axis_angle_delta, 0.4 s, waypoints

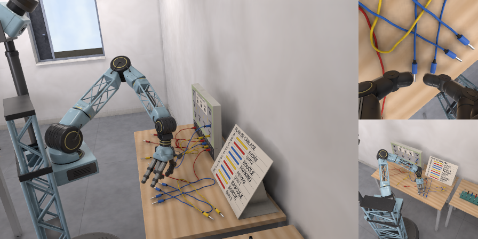R 467 -256 60, -15 -5 -99, -92 -37 15, 16, tips 0 -21 158, 30 125 157, 0 19 160, -30 125 157. Base. Camera -82 -1439 888, 45 81 -37, 86 -51 -7

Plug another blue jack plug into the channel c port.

position: 0.1 -0.2 -5.4; rotation: -0.12 -0.03 0.99 2.1; gripper: 1.7; thumb: 0.0 0.0 0.0; index: 0.0 0.0 0.0; middle: 0.0 0.0 0.0; ring: 0.0 0.0 0.0
base: 0.0 0.0 0.0
